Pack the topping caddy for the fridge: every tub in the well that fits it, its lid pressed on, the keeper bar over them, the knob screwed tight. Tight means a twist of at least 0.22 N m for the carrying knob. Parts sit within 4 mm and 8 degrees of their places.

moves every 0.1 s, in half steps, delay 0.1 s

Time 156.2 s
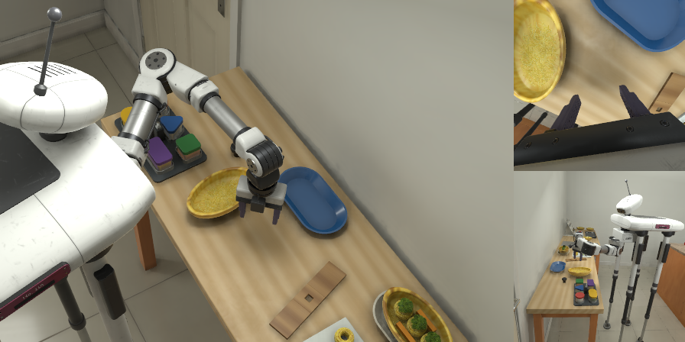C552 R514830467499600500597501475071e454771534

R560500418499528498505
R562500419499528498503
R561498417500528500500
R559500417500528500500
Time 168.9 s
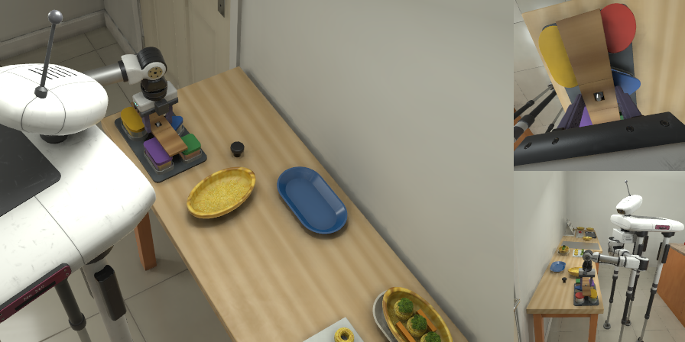C552 R443837549500600500584500555055e362785509

R500504500
R500504500
R500504500
hold
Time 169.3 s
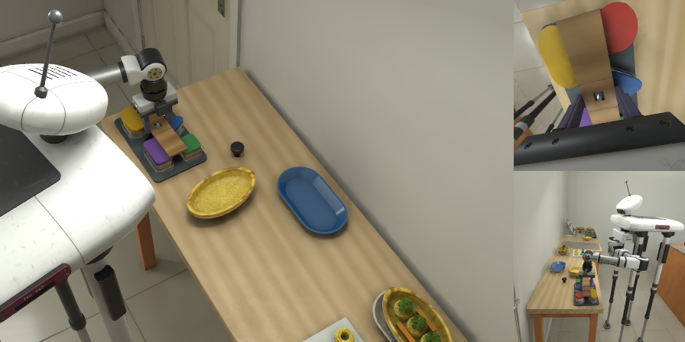C552 R443838549500600500584500555055e362785509

R500502500
R500502500
R499502498
R500504500
hold
R500500500
hold
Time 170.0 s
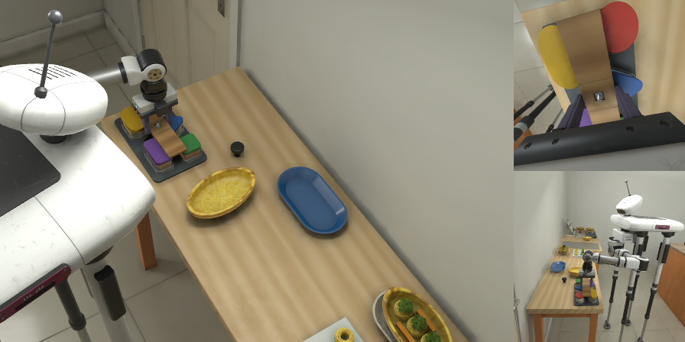C552 R443838549500600500584500555055e362786509

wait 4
R500500500500500500514
R500500500500500500513
hold
hold
hold
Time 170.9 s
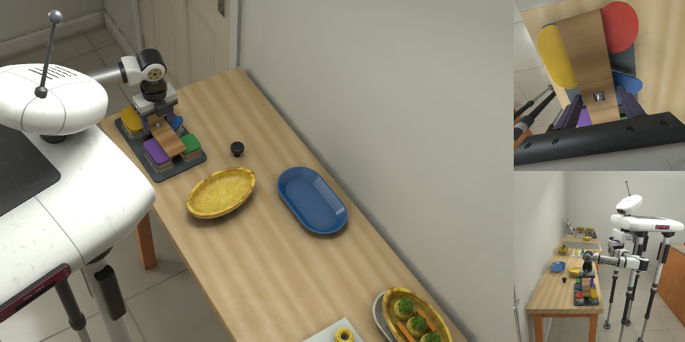C552 R443838549500600500584500555069e362786509

hold
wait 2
R498488501500494500500
R500476500500488500500
R504464498500480500500
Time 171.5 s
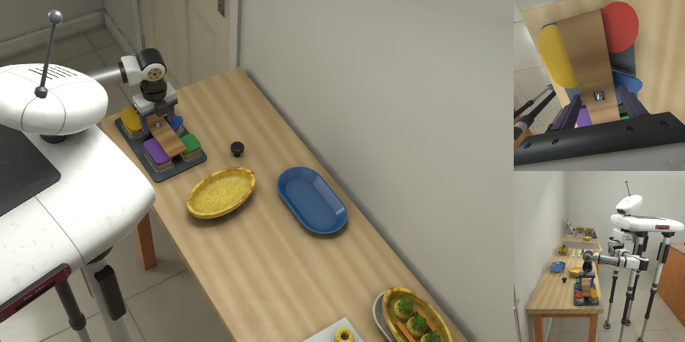C552 R442837549500600500583500556068e362785509

R512458496500474500503
R525468496500468500500
R538486495500464500500
R546498490500462500500
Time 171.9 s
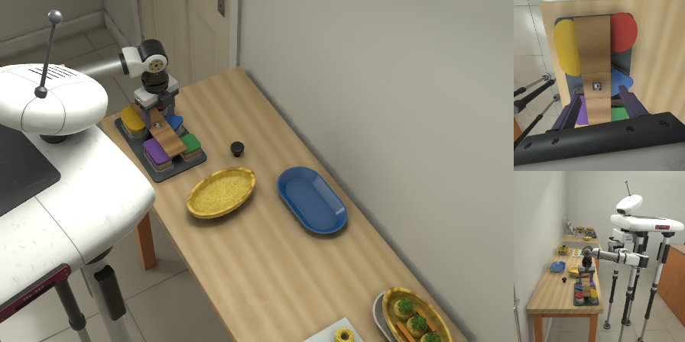C552 R445829548500600500570500571068e364780510

R548502489500462500493
R551504490500464500500
R551504490500464500492
R551504490500462500500
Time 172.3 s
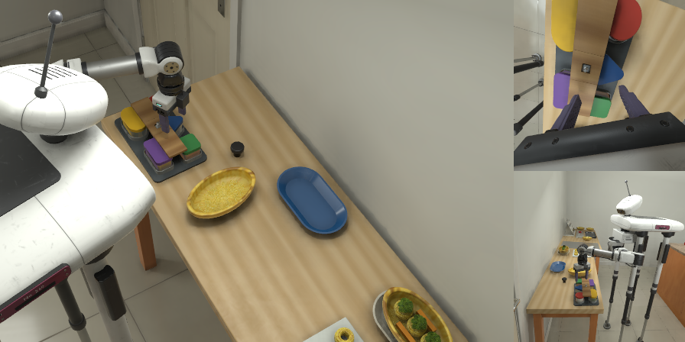C552 R456830546500600500548500588064e371776516

R552502492500462500500
R554502491500464500500
R554506491500464500500
R552506492502464499500
